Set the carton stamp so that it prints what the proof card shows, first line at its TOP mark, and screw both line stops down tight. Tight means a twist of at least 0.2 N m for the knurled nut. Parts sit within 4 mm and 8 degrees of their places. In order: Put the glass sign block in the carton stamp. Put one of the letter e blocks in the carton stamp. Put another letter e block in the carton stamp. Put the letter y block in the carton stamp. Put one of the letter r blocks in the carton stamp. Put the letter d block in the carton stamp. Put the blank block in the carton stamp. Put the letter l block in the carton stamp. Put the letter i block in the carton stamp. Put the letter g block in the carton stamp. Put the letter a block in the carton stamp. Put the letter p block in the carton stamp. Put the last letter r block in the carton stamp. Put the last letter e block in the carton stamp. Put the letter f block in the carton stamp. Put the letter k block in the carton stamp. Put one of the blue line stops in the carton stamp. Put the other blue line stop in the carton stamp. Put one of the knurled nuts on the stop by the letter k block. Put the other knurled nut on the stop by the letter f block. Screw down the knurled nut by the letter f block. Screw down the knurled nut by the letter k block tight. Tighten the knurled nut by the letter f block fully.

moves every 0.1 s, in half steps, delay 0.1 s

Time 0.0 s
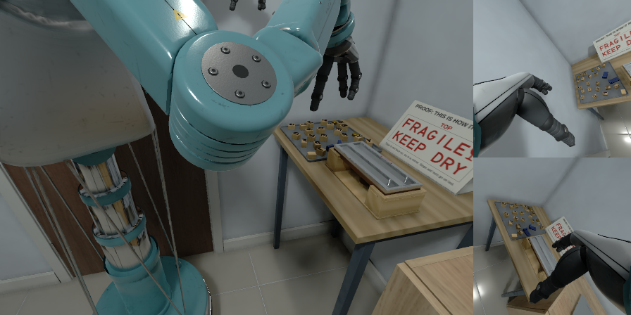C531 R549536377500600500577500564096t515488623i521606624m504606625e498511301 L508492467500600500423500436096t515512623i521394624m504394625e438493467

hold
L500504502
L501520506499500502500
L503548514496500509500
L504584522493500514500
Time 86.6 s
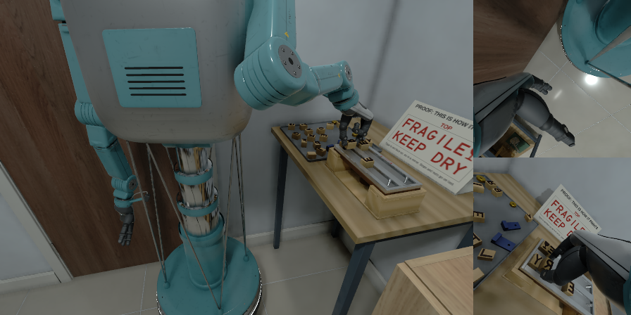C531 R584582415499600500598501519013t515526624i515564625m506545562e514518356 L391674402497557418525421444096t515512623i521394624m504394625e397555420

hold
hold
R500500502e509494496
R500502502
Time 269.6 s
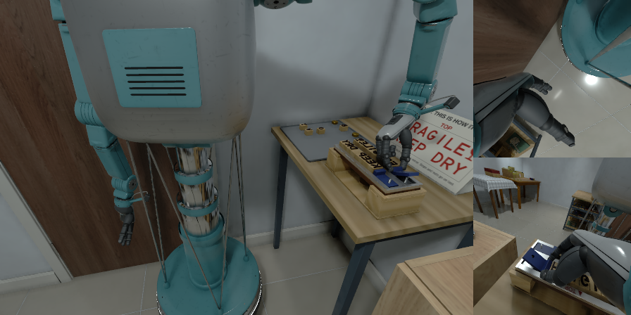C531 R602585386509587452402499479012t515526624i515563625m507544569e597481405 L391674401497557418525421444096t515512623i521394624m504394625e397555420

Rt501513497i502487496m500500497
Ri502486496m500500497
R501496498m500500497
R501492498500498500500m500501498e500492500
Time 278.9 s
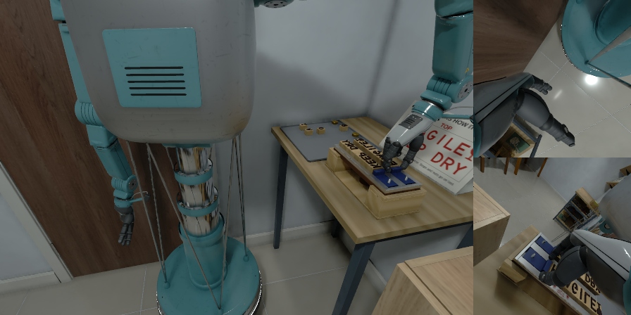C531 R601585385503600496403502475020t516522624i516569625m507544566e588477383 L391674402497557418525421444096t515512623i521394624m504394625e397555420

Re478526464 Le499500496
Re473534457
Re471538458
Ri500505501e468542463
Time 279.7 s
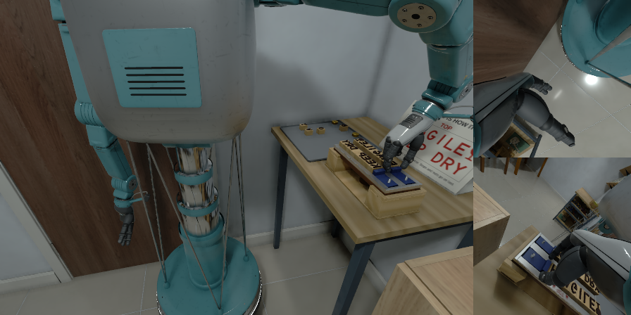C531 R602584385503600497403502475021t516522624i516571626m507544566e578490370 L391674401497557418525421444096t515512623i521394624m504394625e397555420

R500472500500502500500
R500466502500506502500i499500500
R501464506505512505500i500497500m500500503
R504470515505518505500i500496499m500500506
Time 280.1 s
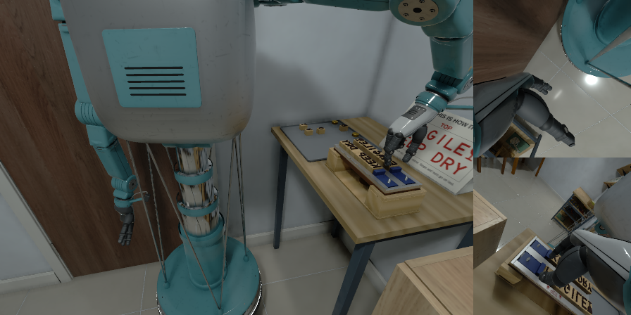C531 R601578385502600497402501478022t516522624i515574626m507544566e577487368 L391674402497557418525421444096t515512623i521394624m504394625e397555420

R508482533505526503500
R511494549502534501500t500501500m499500505
R510500553500536500500
R508502554500536500500
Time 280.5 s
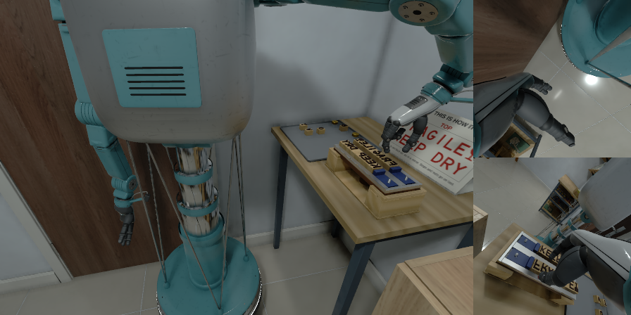C531 R603575393500600500400500499020t516522624i515571625m506544572e577488369 L391674402497557418525421444096t515512623i521394624m504394625e397555420

R506502554500536500500m500500502
R508502554500538500500
R510502553500538500500
R512502553502536500500
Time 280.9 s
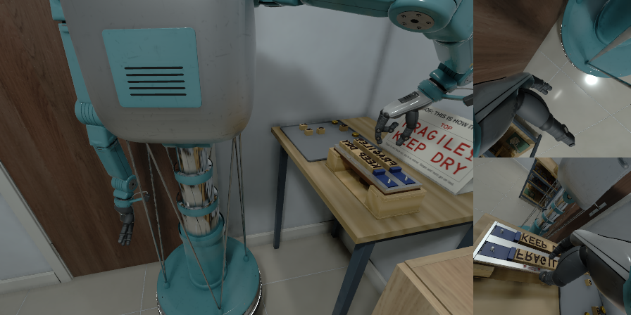C531 R604575405500600499403500526020t516523624i515571625m506544574e579491371 L391674402497557418525421444096t515512623i521394624m504394625e397555420

R511500551502536500500
R509498551502536500500
R507498552500536500500
R510498553500536500500
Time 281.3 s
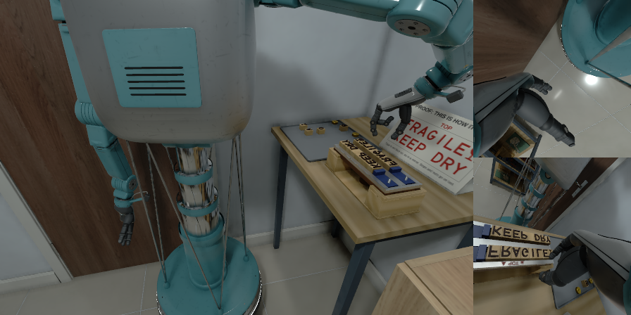C531 R607575416500600500414500550020t516523624i515571625m506544574e580493372 L391674402497557418525421444096t515512623i521394624m504394625e397555420

R512500555500536500500
R510500555502536500500
R508500556502536500500
R508502554500536500500
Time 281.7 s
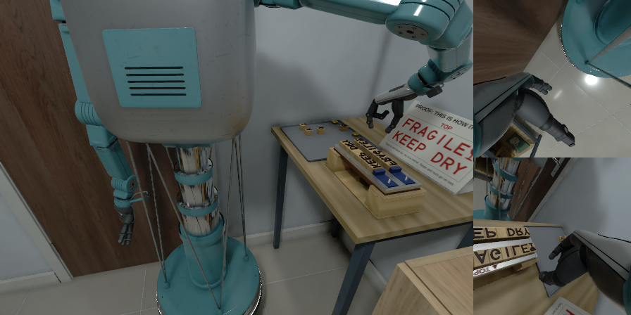C531 R609575428499600500430500572020t516523624i515571625m506544574e580494374 L391674402497557418525421444096t515512623i521394624m504394625e397555420

R510502553500536500500
R512502553502536500500
R510502555501536498500
R510510562500534498500
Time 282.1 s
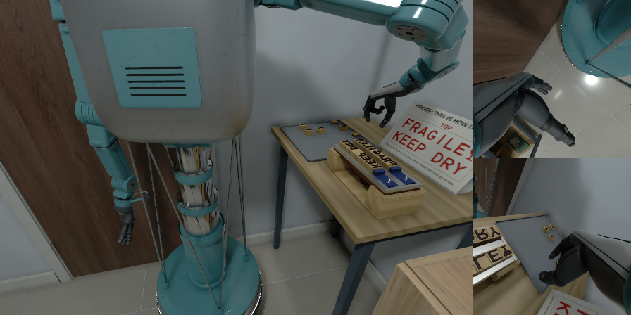C531 R611575439499600500452500588020t516523624i515571625m506544574e581495375 L391674402497557418525421444096t515512623i521394624m504394625e397555420

R510524572500532500500
R514536579502530500500
R515542581502528500500
R513540573502524500500
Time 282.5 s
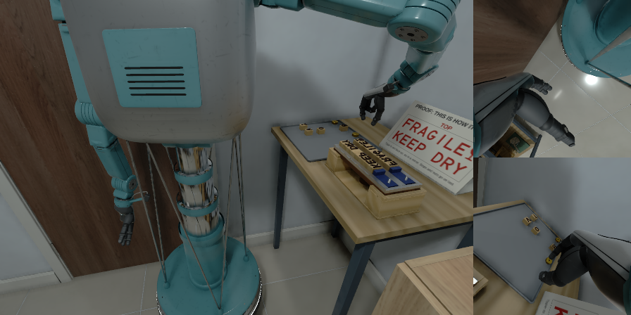C531 R613581455499600500474500596020t516523624i515571625m506544574e586497382 L391674402497557418525421444096t515512623i521394624m504394625e397555420

R510528553501518498500e511524536
R506520538500512498500e482566509 Le499500496
R504518532500510500500e459602502
R504520532500512500500e457600511
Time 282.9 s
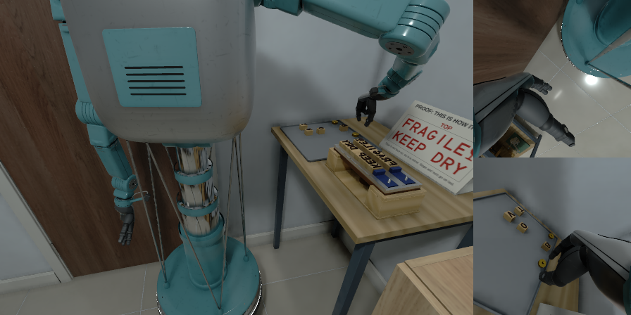C531 R615587466500600500486500599020t516523624i515571625m506544574e587504390 L391674402497557418525421444096t515512623i521394624m504394625e397555421

R506528538500514498500e458594529
R508540546500514498500e455598549
R506544538500512500500e460580552 Le500500498
R501538520500508500500e470550537
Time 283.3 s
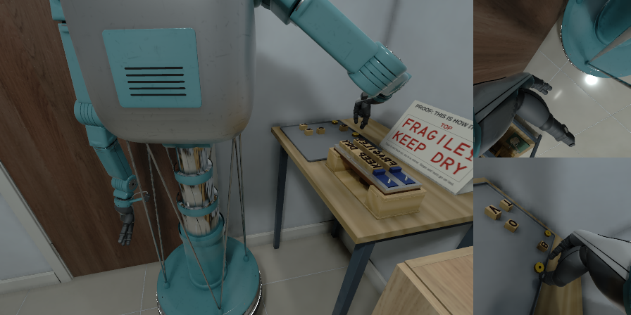C531 R616594474499600500495500600020t516523624i515571625m506544574e578526396 L391674402497557418525421444096t515512623i521394624m504394625e397555420

R500526506
hold
hold
hold
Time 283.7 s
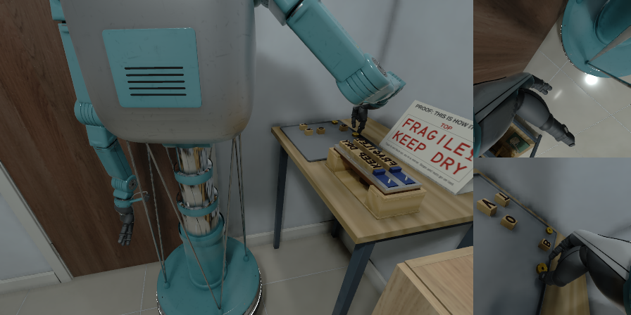C531 R616599476499600500498500600020t516523624i515571625m506544574e574532401 L391674401497557418525421444096t515512623i521394624m504394625e397555420

hold
R502500500
hold
R502498500
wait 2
R500502500
R500508500
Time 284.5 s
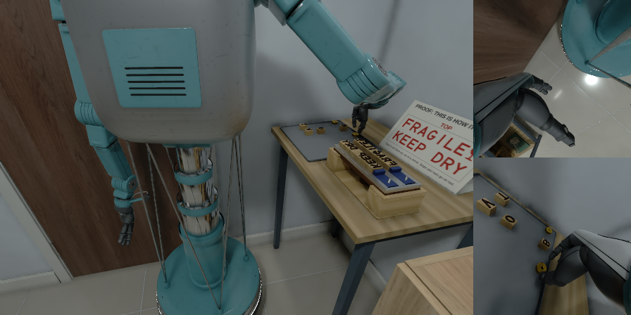C531 R617598476500600500498500600020t516523624i515571625m506544574e574532401 L391674402497557418525421444096t515512623i521394624m504394625e397555420

R500516500e490512509
R500520500
R500524500
R502522500e489514515
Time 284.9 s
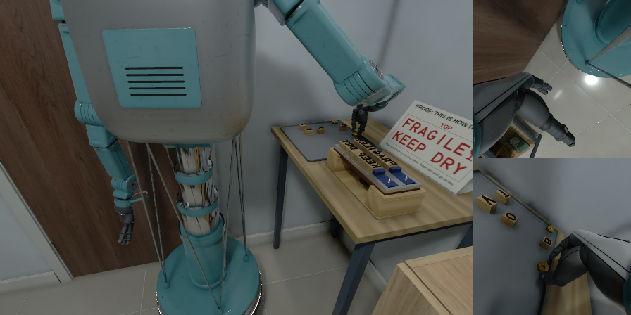C531 R617601476499600500498500600020t516523624i515571625m506544574e573534402 L391674401497557418525421444096t515512623i521394624m504394625e397555420

R502518500
R500510502
R500506500
hold
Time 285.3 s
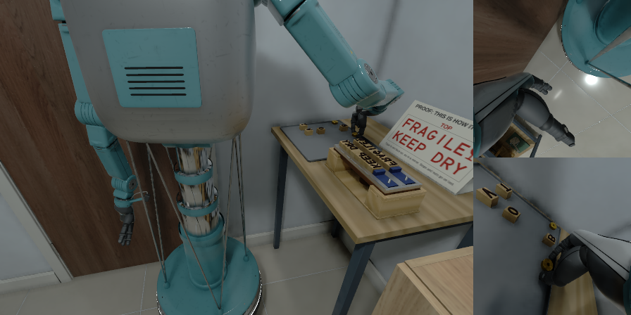C531 R617605476499600500498500600020t516523624i515571625m506544574e572536405 L391674402497557418525421444096t515512623i521394624m504394625e397555420

hold
Rt499500500
hold
R498502500
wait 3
Rt500505500i500496500
hold
hold
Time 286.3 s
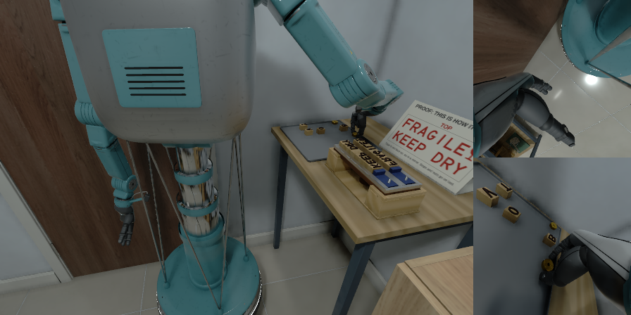C531 R617605476500600500498500600019t515523624i515571625m506544574e572536405 L391674402497557418525421444096t515512623i521394624m504394625e397555420

Rt501505500i500496500
Rt501505500i500496500
Ri500496500
Rt500506500i500496500
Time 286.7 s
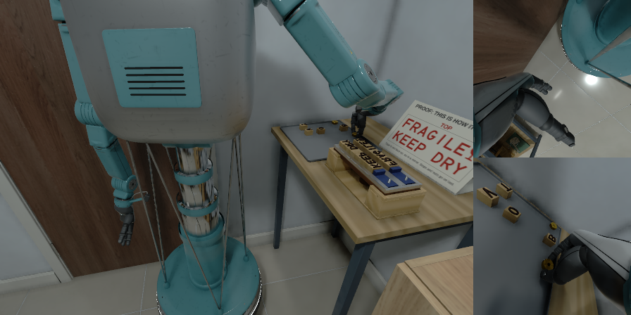C531 R617605476500600500498500600012t515527625i515566625m506544574e572536405 L391674401497557418525421444096t515512623i521394624m504394625e397555420

R500492500t500505499i500497499
R500472500t501512496i501490497m500500497
R498448492502496500500t502518494i503482494e516474465
R494432475500488500500t502519493i503481493m500500497
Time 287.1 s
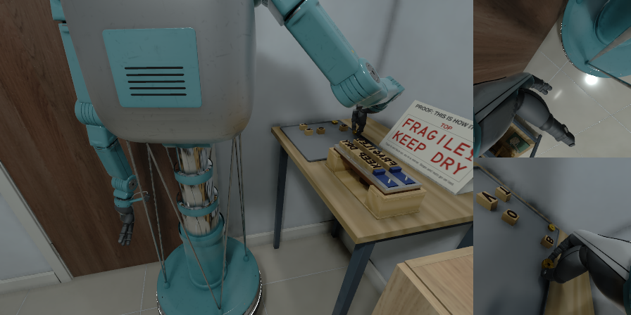C531 R617601476500600500498500600009t515530624i515565625m506544573e572535403 L391674402497557418525421444096t515512623i521394624m504394625e397555420

R488430454500480500500i503480493m500500497
R484442436500470502500m500500497
R481452424500464502500m500500497
R482454422500464500500i503481494m500500497
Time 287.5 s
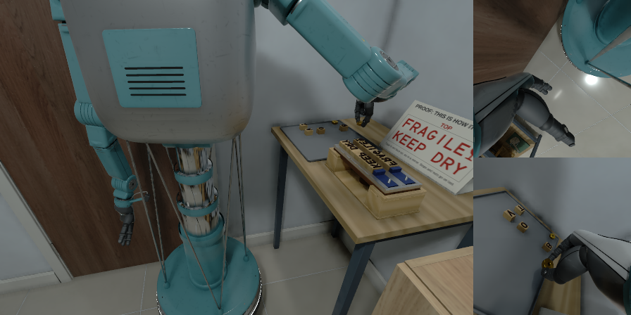C531 R614588465500600500480500598008t515531624i515564625m506544569e574528392 L391674401497557418525421444096t515512623i521394624m504394625e397555420

R482454420500464500500
R481456418499462502500m500500497e500454451
R481464418499462502500
R479478419500462502500t501518494m500500497e500454459
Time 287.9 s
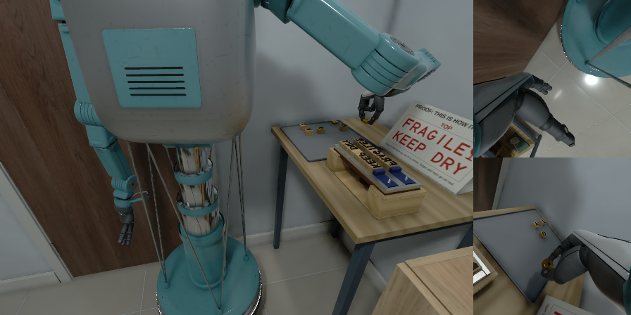C531 R610578448500600500455500589008t515531624i515564625m506544566e574520381 L391674402497557418525421444096t515512623i521394624m504394625e397555420

R479490419500464502500e497454464 Le500500500
R481496418498464500500e500452467
R482498420498464500500m500501498e499458473
R483500424500462500500
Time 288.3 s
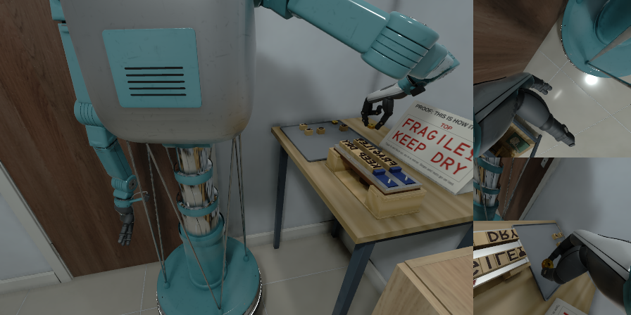C531 R606576430500600500433500574008t515531624i515564625m506544564e573510372 L391674402497557418525421444096t515512623i521394624m504394625e397555420

R483500424500462502500e499462480
R482500422498464500500e501454481 Le500500500
R484500422498464500500e502452483
R484500422500464500500e500456484
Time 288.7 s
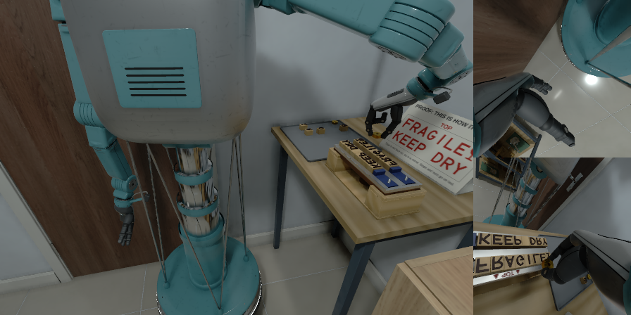C531 R602576414500600500415500553009t515531624i515564625m506545562e572502368 L391674402497557418525421444096t515512623i521394624m504394625e397555419

R482500420500464500500e500454485 Le500500500
R479500419498464500500
R480498421498464500500
R480498421500462500500e493464487
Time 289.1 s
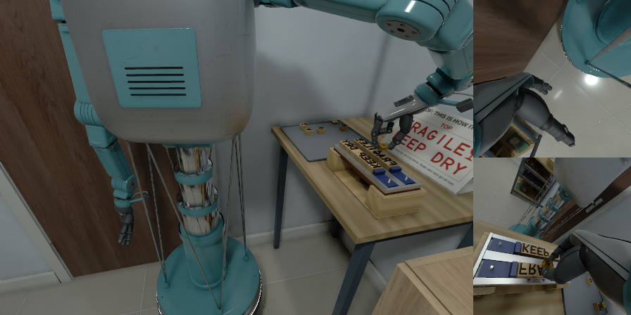C531 R598576397500600500404500529009t515531624i515564625m506545562e571493364 L391674401497557418525421444096t515512623i521394624m504394625e397555420

R479498419500462500500e496456491
R482500420500464500500 Le500500500
R486502429498466500500
R487506441498470500500
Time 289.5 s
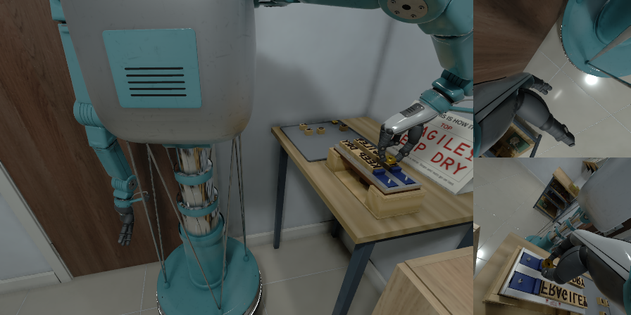C531 R594575380500600500400500502009t515531624i515564625m506545562e569486361 L391674402497557418525421444096t515512623i521394624m504394625e397555419

R490512461500474500500
R496518483500482500500
R500518498500488500500
R502516501
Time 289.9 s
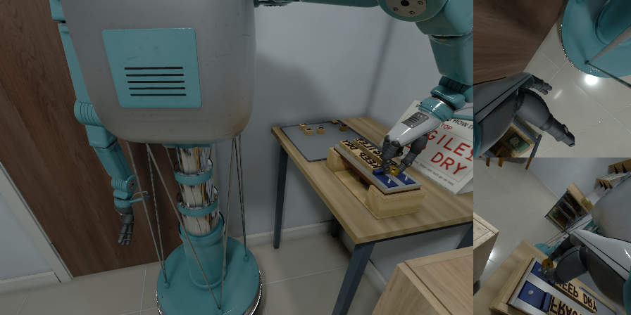C531 R592578373499600500401499485009t515531624i515564625m506545562e568485360 L391674401497557418525421444096t515512623i521394624m504394625e397555420

R500512500
R500508500
R500506500
hold
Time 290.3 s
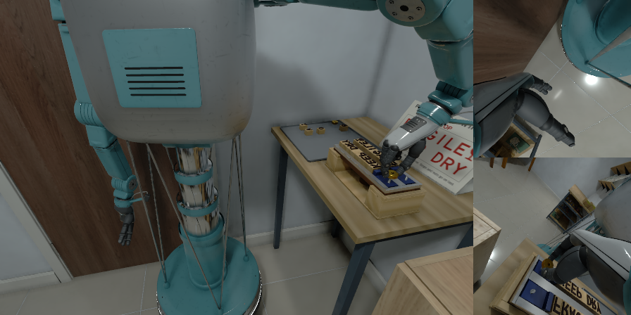C531 R592581373499600500401500484009t515531624i515564625m506545562e568487361 L391674402497557418525421444096t515512623i521394624m504394625e397555420

hold
hold
R500502502497500505500t500517495i503480493
R502504501496500509500
R503506503498500509500
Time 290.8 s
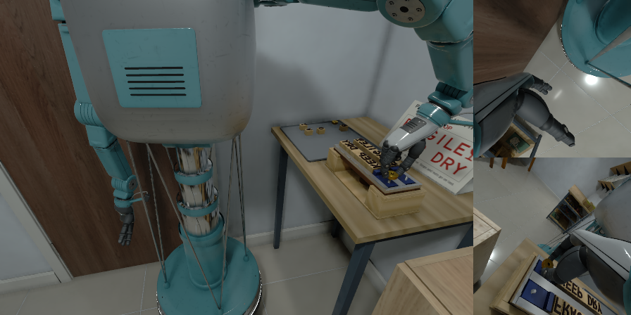C531 R592581373498600499401498484009t515531624i515564625m506545562e569487361 L391674401497557418525421444096t515512623i521394624m504394625e397555420

R500504502500500506500
R500502500t502519494
hold
R500500500
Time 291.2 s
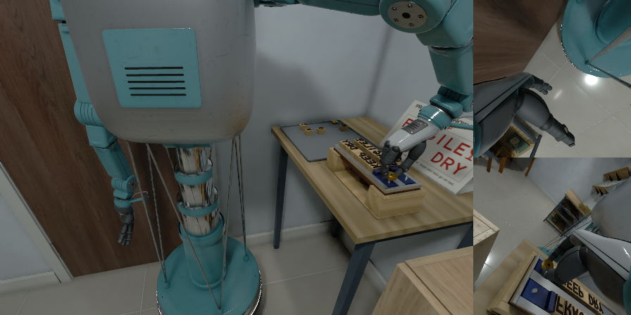C531 R592582373493600499402493484009t514530624i515563625m506545562e571489363 L391674402497557418525421444096t515512623i521394624m504394625e397555420

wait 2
R500502500
hold
R500502500
R500504500
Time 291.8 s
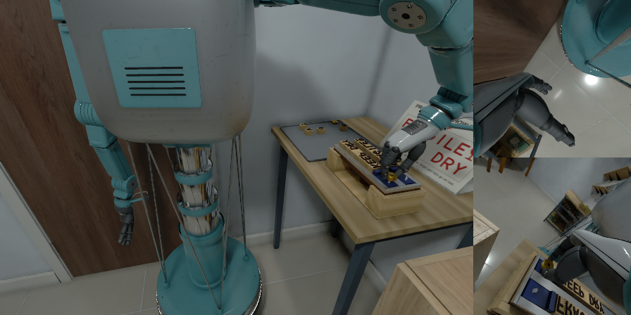C531 R592582373494600499402493484009t514530624i515563625m506545562e572490363 L391674402497557418525421444096t515512623i521394624m504394625e397555420

hold
R500502500
hold
Rt503519494
hold
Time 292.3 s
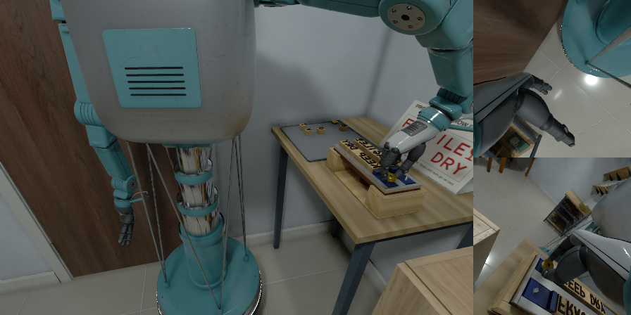C531 R593583373494600498402493484009t514530624i515563625m506545562e572490364 L391674402497557418525421444096t515512623i521394624m504394625e397555420

hold
R500502500
R500504500
R500504500
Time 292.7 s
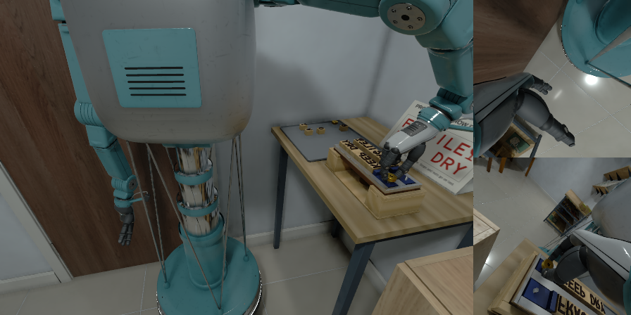C531 R592583373494600498402493484009t514530624i515563625m506545562e572490364 L391674402497557418525421444096t515512623i521394624m504394625e397555420

R500504500
hold
hold
R500500500500510502500
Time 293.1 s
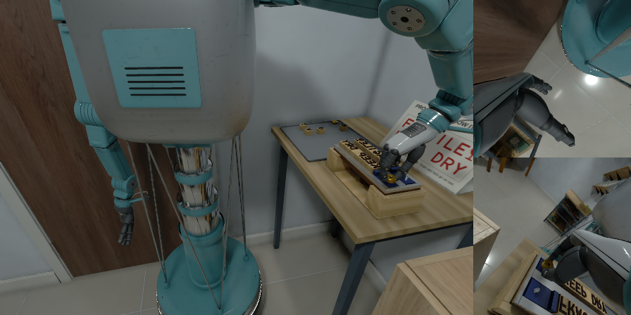C531 R592584373494600498402493484009t514530624i515563625m506545562e572491364 L391674402497557418525421444096t515512623i521394624m504394625e397555420

R500500500500520502500
R500500500500528500500
R500500500500534500500
R500500500500538500500
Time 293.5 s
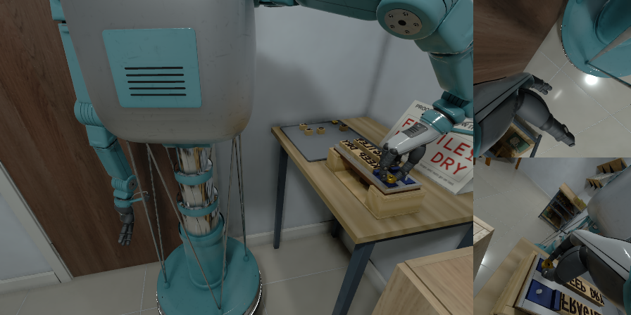C531 R592584373493600499400493496009t514530624i515563625m506545562e571492363 L391674402497557418525421444096t515512623i521394624m504394625e397555420

R500500500500540500500
R500498498500540500500
R500500498500538500500
R500500498500538500500t504519494i503481493
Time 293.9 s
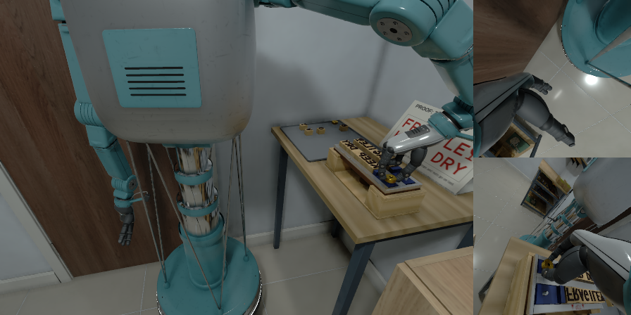C531 R592584373493600501403493525009t514530624i515563625m506545562e567494361 L391674402497557418525421444096t515512623i521394624m504394625e397555420

R500500500500538500500
R500500498500538500500e492494492
R500500498500538500500e499482494
R500500498500538502500e499478496
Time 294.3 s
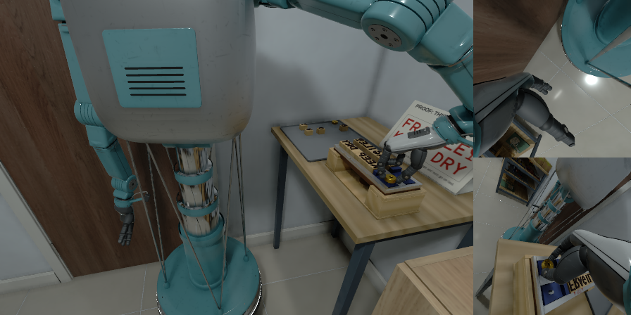C531 R593584373494600503414493551009t515530624i515563625m506545562e564495359 L391674401497557418525421444096t515512623i521394624m504394625e397555420

R500500498500540500500e499478494
R500500498500540500500e497478495
R500500498500538500500e497478495
R500500498500538500500e497478495
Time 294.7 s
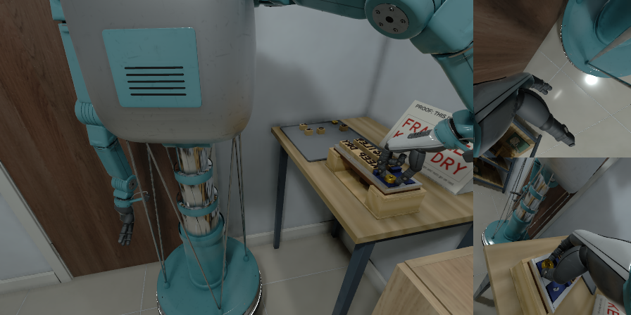C531 R593584373495600505432493573009t515530624i515563625m506545562e564490358 L391674402497557418525421444096t515512623i521394624m504394625e397555420

R500500498500538500500e497478495
R500500498502530500500e497482497
R500500498502520500500
R500500498500510500500
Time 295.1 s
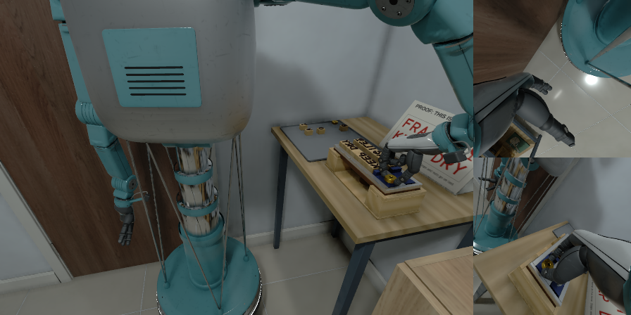C531 R593584373496600506454493588009t515530624i515563625m506545562e563486357 L391674402497557418525421444096t515512623i521394624m504394625e397555421

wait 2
Rt502514496i502485495
Rt501505499i501495499
Rt500499500i500501500
Rt500498500i500501500
Rt500498500i500501500
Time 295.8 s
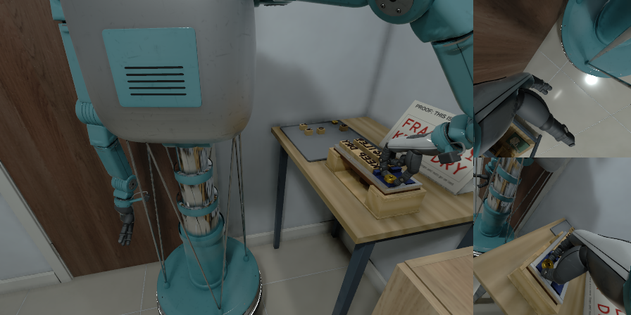C531 R593584373497600506458493590010t515530624i515565626m506545562e563485356 L391674402497557418525421444096t515512623i521394624m504394625e397555421

Rt500497500i500501500
Rt500496500i500503500m500499502
Ri500504499m500499506
Rm500500507
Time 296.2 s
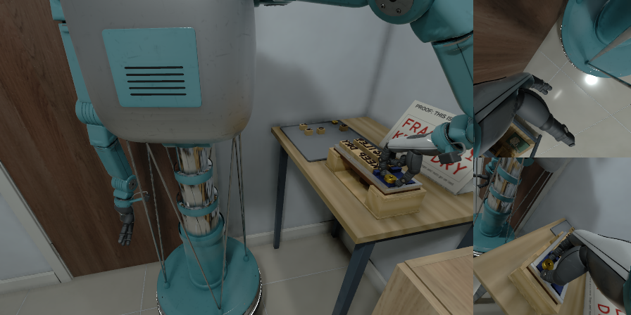C531 R593584373497600506458493590015t514526624i515568626m506545563e563485356 L391674402497557418525421444096t515512623i521394624m504394625e397555421

Ri500501500m500500506
Rm500500506
Rm500500502
Rm500500502
